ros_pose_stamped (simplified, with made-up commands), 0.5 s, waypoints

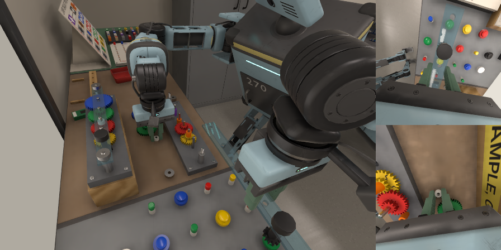R 555 -101 14, 0 0 -100, 96 -29 0, 16. L 570 255 172, 0 0 -100, 96 -30 0, 29. Base. Camera 771 291 458, -50 -56 -66, -77 63 5
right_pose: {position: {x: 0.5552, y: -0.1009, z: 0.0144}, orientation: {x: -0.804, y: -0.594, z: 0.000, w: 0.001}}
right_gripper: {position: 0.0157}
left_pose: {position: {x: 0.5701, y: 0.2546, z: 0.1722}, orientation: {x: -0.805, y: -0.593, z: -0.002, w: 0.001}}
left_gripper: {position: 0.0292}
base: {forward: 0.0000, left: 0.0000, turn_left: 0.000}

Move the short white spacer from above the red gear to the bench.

right_pose: {position: {x: 0.5552, y: -0.1010, z: 0.0218}, orientation: {x: -0.802, y: -0.597, z: -0.001, w: -0.001}}
right_gripper: {position: 0.0277}
left_pose: {position: {x: 0.5700, y: 0.2544, z: 0.1721}, orientation: {x: -0.803, y: -0.596, z: -0.002, w: 0.002}}
left_gripper: {position: 0.0177}
base: {forward: -0.0003, left: 0.0000, turn_left: 0.000}
